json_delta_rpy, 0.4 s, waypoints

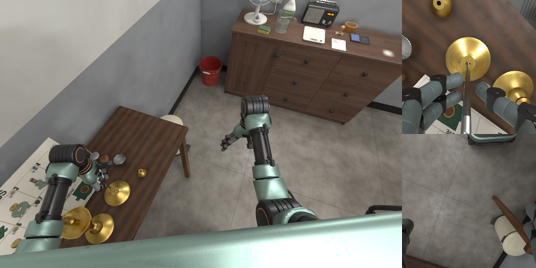R 483 -207 1017, 0 0 -100, 0 100 0, 126, tips 0 -75 146, 12 74 147, -12 74 147. L 404 362 955, 0 0 -100, -98 -19 0, 14, tips 0 16 146, 12 -15 146, -12 -15 147. Base. Camera 123 -6 1693, 53 -5 -84, -10 -100 0

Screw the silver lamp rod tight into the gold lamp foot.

{"right": {"position": {"x": -0.1, "y": 0.2, "z": 0.1}, "rotation": {"roll": 0.0, "pitch": -0.1, "yaw": 0.0}}, "left": {"position": {"x": 4.8, "y": 2.5, "z": -0.3}, "rotation": {"roll": 0.3, "pitch": 0.0, "yaw": 52.3}, "thumb": {"thumb_x": 0.0, "thumb_y": 0.1, "thumb_z": 0.1}, "index": {"index_x": 0.0, "index_y": -0.1, "index_z": 0.0}, "middle": {"middle_x": 0.0, "middle_y": 0.4, "middle_z": -0.7}}}
